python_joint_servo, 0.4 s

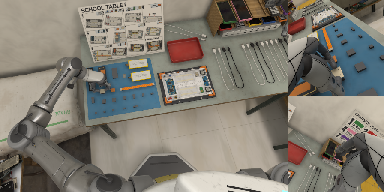R joints 82 81 -42 96 -95 92 -146, 592 -323 466, 0 0 -100, 100 0 0, 104, tips 9 -10 133, 25 112 135, 7 113 135, -11 113 131. L joints 39 62 -41 87 112 -77 -58, 564 344 19, -24 -7 -97, -11 99 -4, 10, tips 17 -32 122, 18 -69 124, 7 -47 72, -11 -45 64. Torso joints 732. Base. Camera 159 132 956, 36 -1 -93, -6 -100 -1
right.servo_j([1.437, 1.414, -0.725, 1.675, -1.665, 1.600, -2.541])
right.gripper.move(0.104)
right.move_thumb(0.009, -0.010, 0.133)
right.move_index(0.025, 0.112, 0.135)
right.move_middle(0.007, 0.113, 0.135)
right.move_ring(-0.011, 0.113, 0.131)
left.servo_j([0.682, 1.079, -0.724, 1.527, 1.957, -1.347, -1.018])
left.gripper.move(0.010)
left.move_thumb(0.017, -0.032, 0.122)
left.move_index(0.018, -0.069, 0.124)
left.move_middle(0.007, -0.047, 0.072)
left.move_ring(-0.011, -0.045, 0.064)
torso.move(0.732)
base.move(0.000, 0.000, 0.000)

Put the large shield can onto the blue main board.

left.servo_j([0.688, 1.091, -0.716, 1.541, 1.965, -1.355, -1.003])
left.gripper.move(0.000)
left.move_thumb(0.017, -0.036, 0.121)
left.move_index(0.018, -0.066, 0.122)
left.move_middle(0.007, -0.047, 0.073)
left.move_ring(-0.011, -0.045, 0.065)
